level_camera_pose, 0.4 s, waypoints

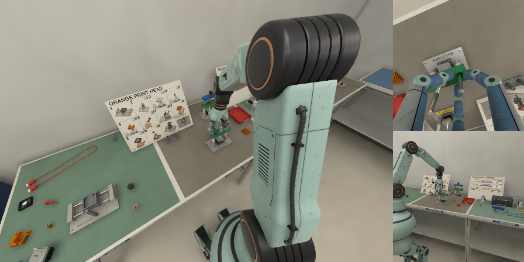R 102 522 472, -3 100 -8, -94 -1 33, 23, tips 0 -19 146, 17 10 147, -17 10 146. Base. Head -31 48. Camera 652, 0 74 67, 100 0 0
R526630368497600492406499533023t500500500i500500500m500500500 B500500500 E500500

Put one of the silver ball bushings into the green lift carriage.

R526618367498600493406500533030t500494500i505503500m495503500
